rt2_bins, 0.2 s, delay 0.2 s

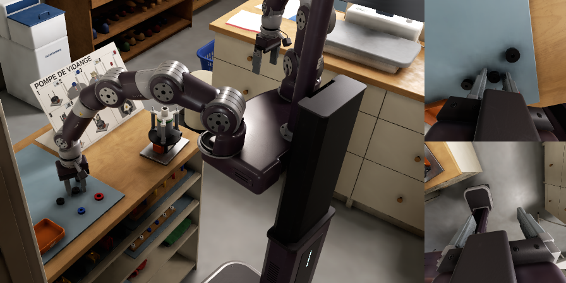R 278 -305 310, 0 0 -100, 0 -100 0, 94. L 481 412 23, 0 0 -100, -38 -93 0, 38. Base. Camera -576 998 1159, 50 -61 -62, -74 -67 6

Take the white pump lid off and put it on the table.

0 128 128 128 128 128 128 0 126 103 151 128 128 121 142 128 128 128
